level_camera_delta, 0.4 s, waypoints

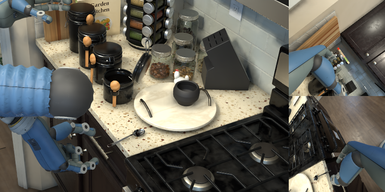R -119 962 1161, 73 38 57, 15 73 -67, 41, tips 26 27 198, 27 118 200, 11 70 120, -19 64 106. L -290 716 1664, 97 2 -23, -23 9 -97, 154, tips 26 17 196, 37 -167 199, 7 -168 200, -22 -169 194. Camera 1891, 3 55 84, 100 -5 0

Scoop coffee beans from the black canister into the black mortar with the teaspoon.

R506511503557515502477t500518500i502482500m500500500r500500500 L500500500500500500500
